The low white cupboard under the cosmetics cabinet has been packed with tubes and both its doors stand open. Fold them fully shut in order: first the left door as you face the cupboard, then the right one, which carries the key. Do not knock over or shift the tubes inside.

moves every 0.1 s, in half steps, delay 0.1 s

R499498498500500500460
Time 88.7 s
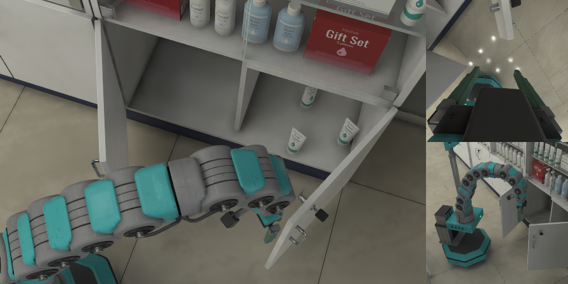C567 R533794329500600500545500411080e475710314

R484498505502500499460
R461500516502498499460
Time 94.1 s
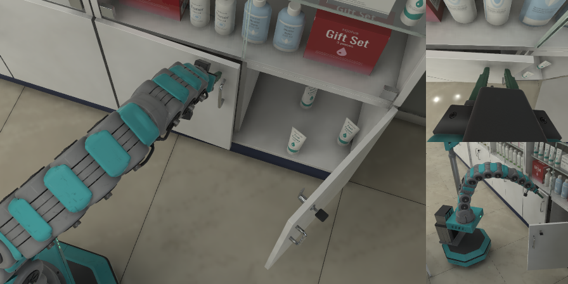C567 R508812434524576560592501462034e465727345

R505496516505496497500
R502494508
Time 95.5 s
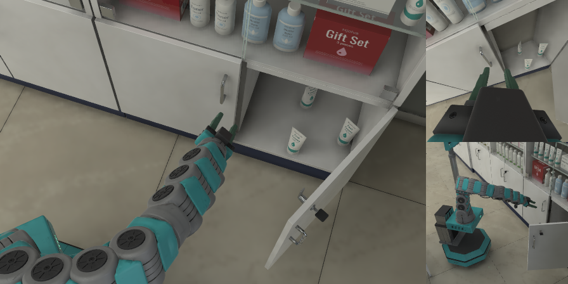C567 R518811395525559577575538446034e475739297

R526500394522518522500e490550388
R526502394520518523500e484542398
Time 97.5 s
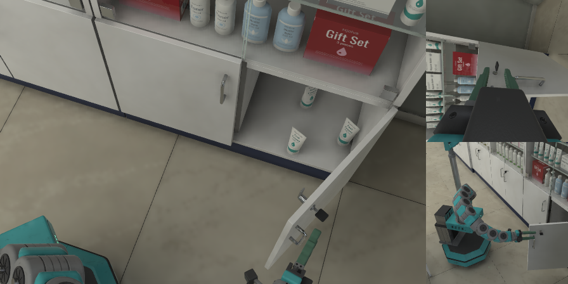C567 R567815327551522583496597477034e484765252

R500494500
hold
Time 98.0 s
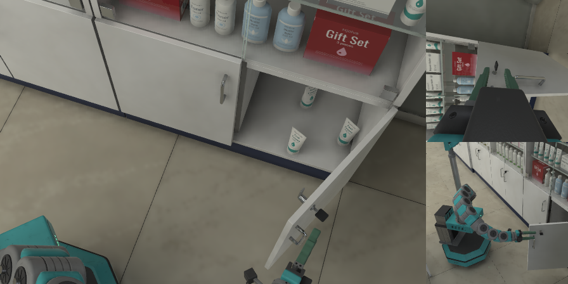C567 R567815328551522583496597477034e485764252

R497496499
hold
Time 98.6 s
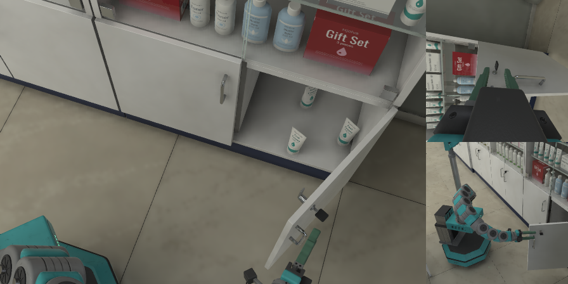C567 R567814328551522583496597477034e484763252

R465496532
R467500531500498500500
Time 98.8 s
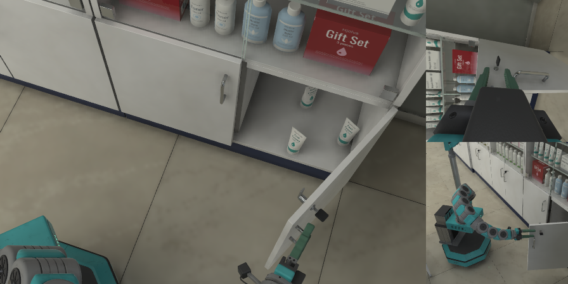C567 R563814331551521583496597477034e482764252

R464500533502494499500
R456498540504492500500
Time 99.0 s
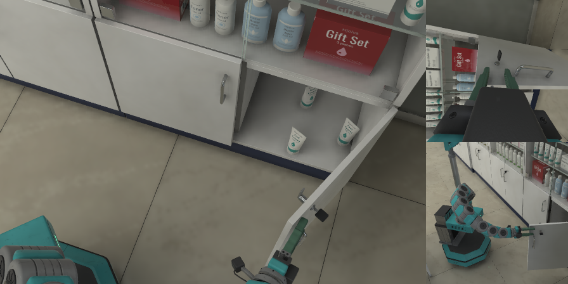C567 R560814335551521583497597477034e480765251

R449498551506490499500
R444498563506486499500
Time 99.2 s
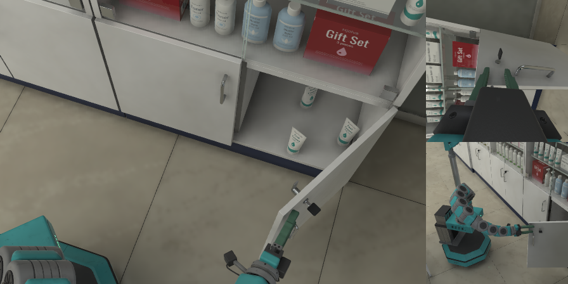C567 R554814340548519585498598479034e479766251

R441496574507484500500
R441496581507484500500
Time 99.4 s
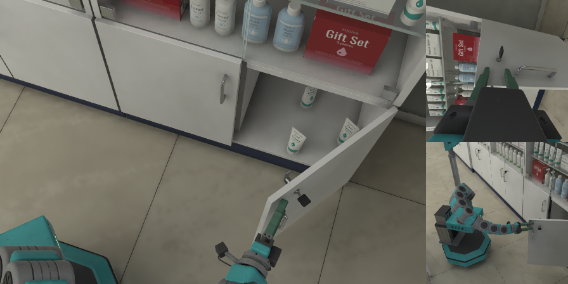C567 R548814347544517588499598482034e478769252

R445498585509484499500
R450498589509484499500
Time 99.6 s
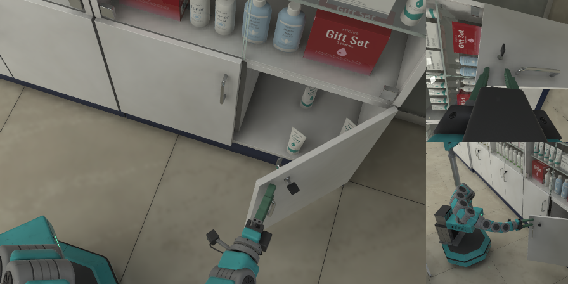C567 R542814356539514591500599485034e478771255

R455498593507484500500
R460498595508484502500
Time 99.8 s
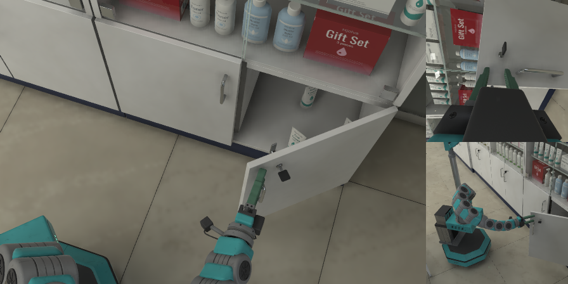C567 R537814367533511594501599488034e480773260

R468500595510484501500
R474500594509486499500
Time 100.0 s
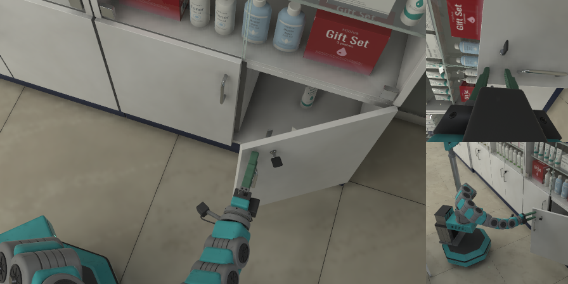C567 R533814378527508596501600492034e484774267

R482500589507488500500
R489498580507490500500
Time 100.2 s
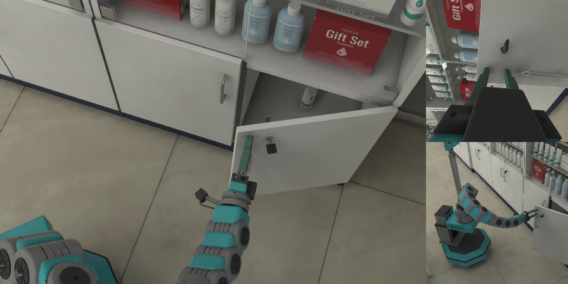C567 R530814388522505597501600495034e488776275

R494498569505492501500
R495498559505492501500
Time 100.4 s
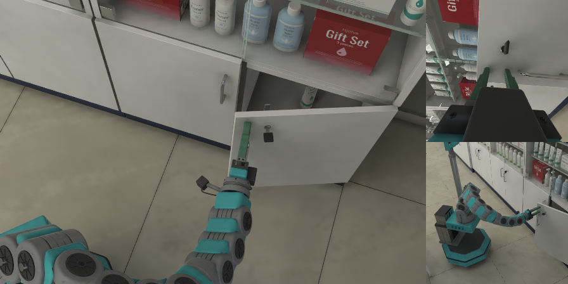C567 R530814397517503598501600497034e491776284

R500496544504494500500
R502498531503496501500
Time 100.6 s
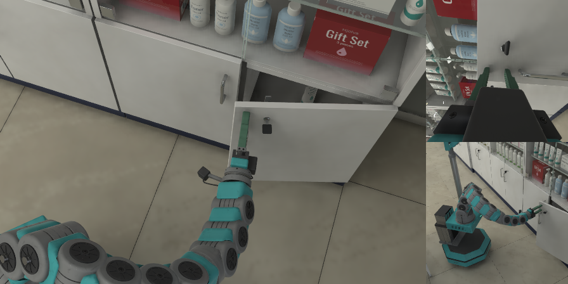C567 R529814403514501599500600499034e493776291

R500500521
R501498513502500499500
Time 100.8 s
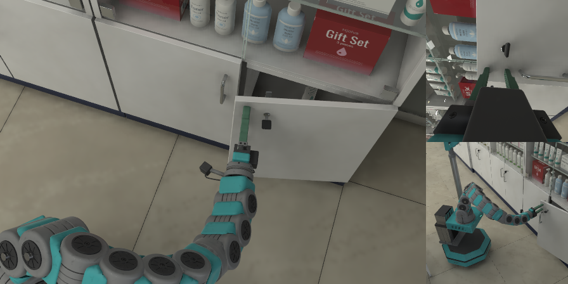C567 R529814407512501599500600499034e495776295

R501496506
hold
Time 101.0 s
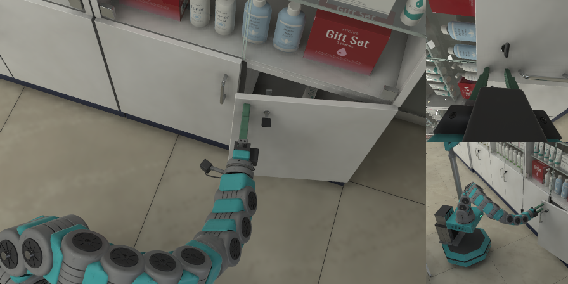C567 R529814408512500599500600500034e495777297

Re523466524
hold
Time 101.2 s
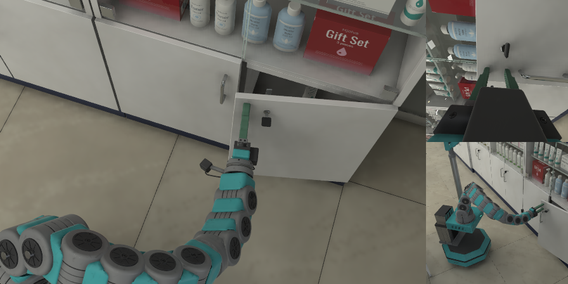C567 R530814408512500599500600500034e495777297

hold
R501500497
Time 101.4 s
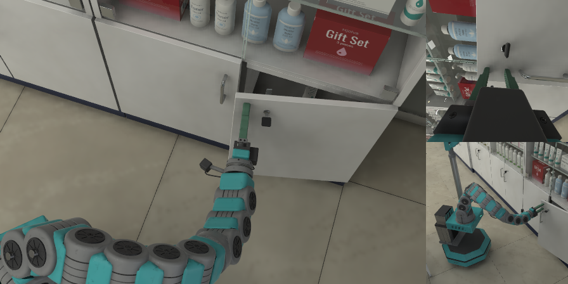C567 R529814408513500599500600500034e497773300

hold
R509506492500498500500
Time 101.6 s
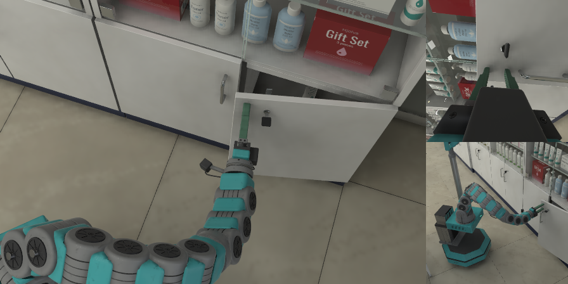C567 R530814408513500599500600500034e498773300

R525512488500496500500
R541512487500496500500
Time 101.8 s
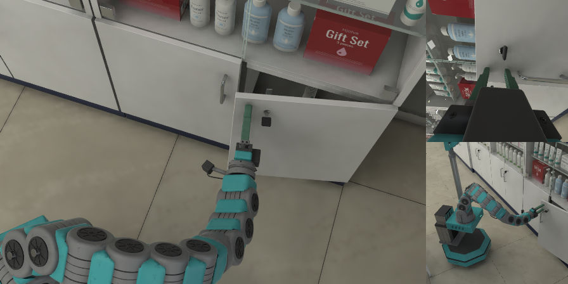C567 R531815407512500599500600500034e498773300

R551508489500496500500
R544502493500496500500
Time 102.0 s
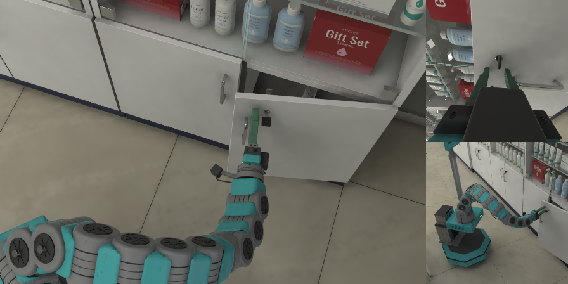C567 R537817406510500600500600500034e501773302

R530498496
R518498499502500499500
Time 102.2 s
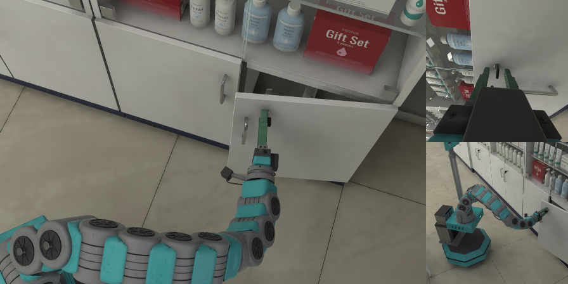C567 R541817405508501600500600499034e504774304

hold
hold
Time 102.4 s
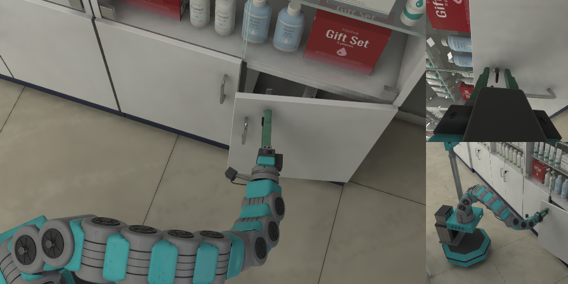C567 R543817405507500600500600500034e505774305

hold
hold
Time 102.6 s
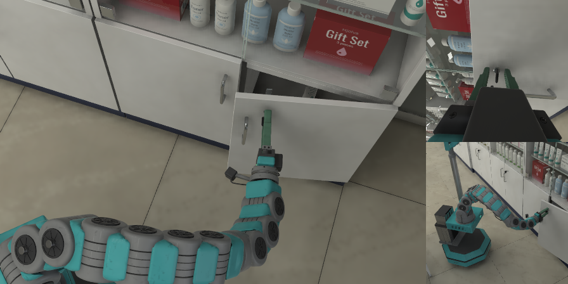C567 R543817405508500600500600500034e505774305

R499498498500500500466
R501498497501500502500
hold
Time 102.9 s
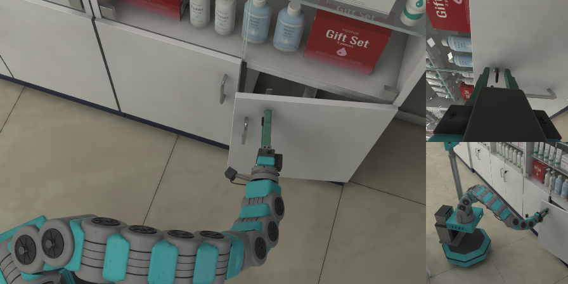C567 R543817405508500600500600500034e505774305

hold
R499498498498500501500
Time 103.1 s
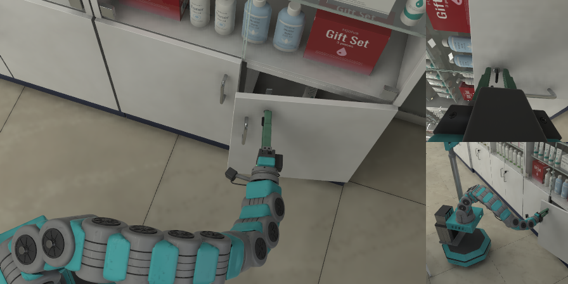C567 R543817405508500600499600500023e506775305

R499498498500500507500
R498496501503500540500
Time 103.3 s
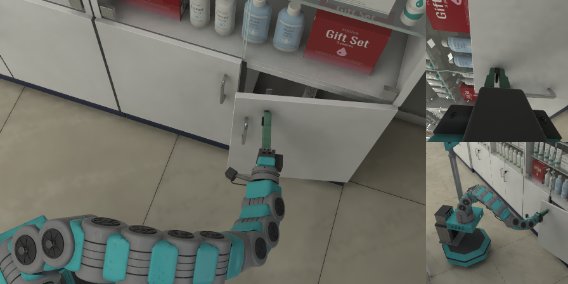C567 R543817405508500600498600500006e505774305

R498496501507500575500
R499496498508500593500
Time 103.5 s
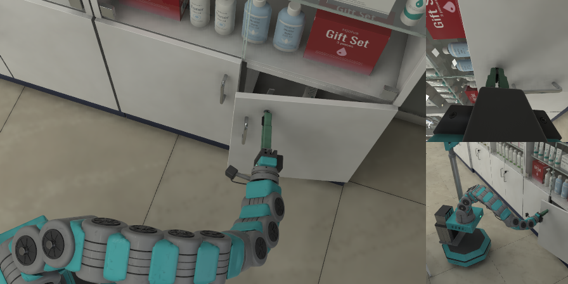C567 R543817405508500600477597502006e506774305

R499496498507500600500
R499496498508500602500
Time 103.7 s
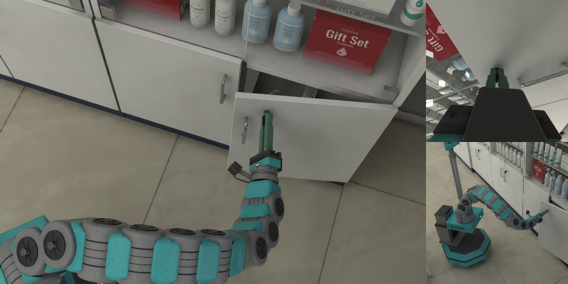C567 R543818405508500600443582504005e506773306

R499494498507500603500
R500494500508500602500
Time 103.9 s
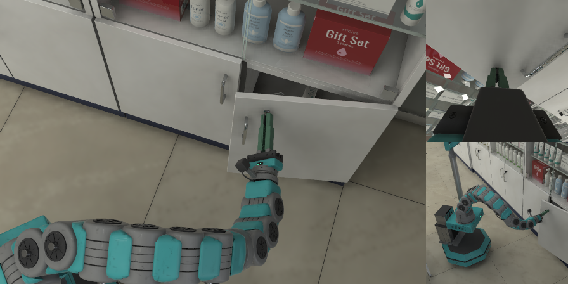C567 R543818405508500600416554507005e507772306

R501494502508500593500
R503494512506504557500
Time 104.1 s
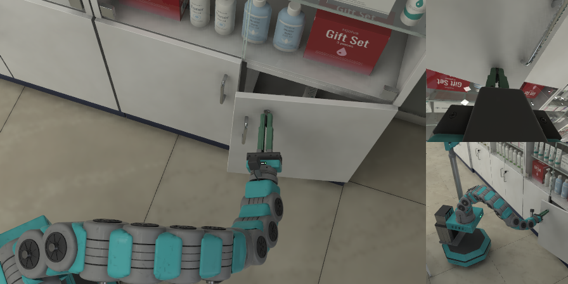C567 R542818405508500600402518508005e507772307

R503494526502510520500
R505492536501512502500
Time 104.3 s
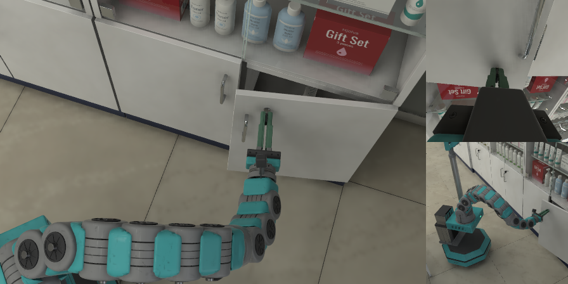C567 R543818407511500599401502511005e507771308

R505492541499514498500
R508492542500514500500
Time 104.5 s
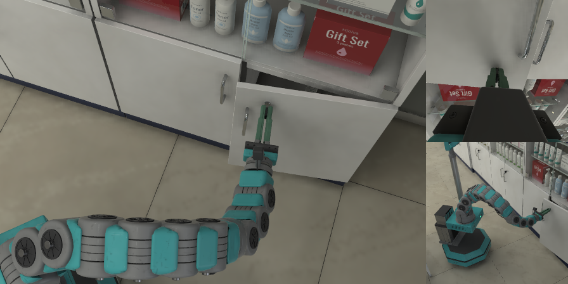C567 R543818412517500598402501517006e505771311

R509492539502514499500
R509494534502512499500
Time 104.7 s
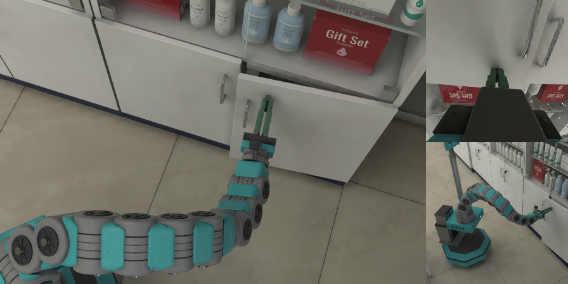C567 R544818417524501597403501524006e502772314

R508494530502510499500
R508494521501508497500
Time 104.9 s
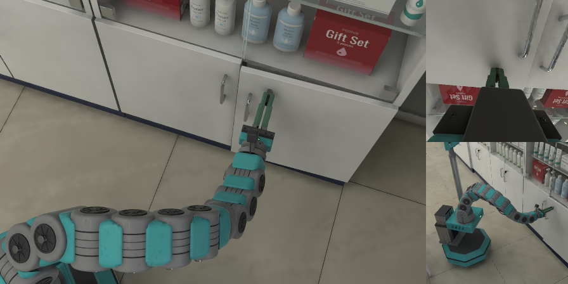C567 R545818421528501596404501528006e501773318

R505494513502504499500
Re503494517
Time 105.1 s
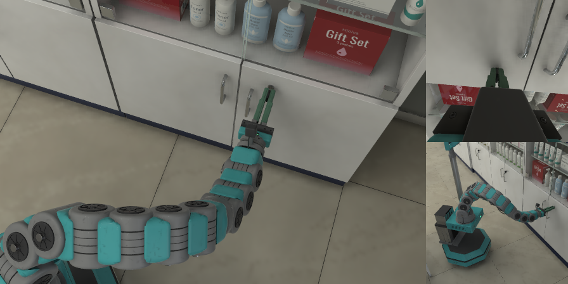C567 R545818423531501595405502531005e499773320

hold
hold
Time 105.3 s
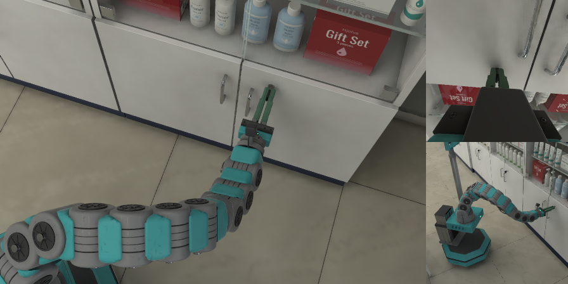C567 R545818423531501595405501531006e500773321

R503494501501500497500
hold
hold
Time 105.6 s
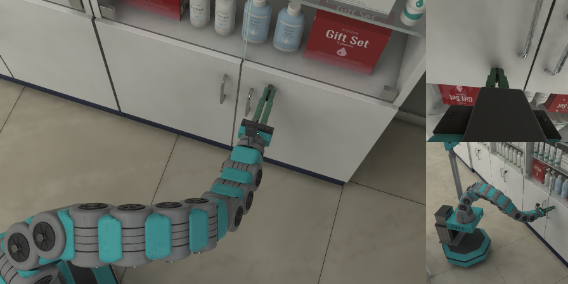C567 R545818423531501595405502531005e500773321

R503494501502500499540
R503494501502500499540
R503494501503500501540
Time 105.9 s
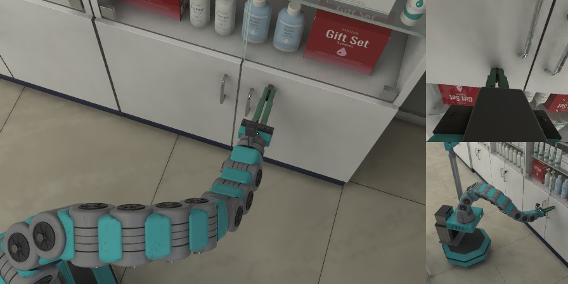C567 R545818423532501595405501531005e500773321

R501496502501500502540
R497498499500500500540
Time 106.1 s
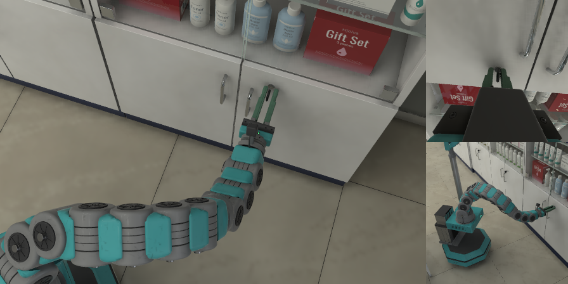C567 R546817423532500595405501532020e500773322

R498498497500500500540
R496498489501500502540
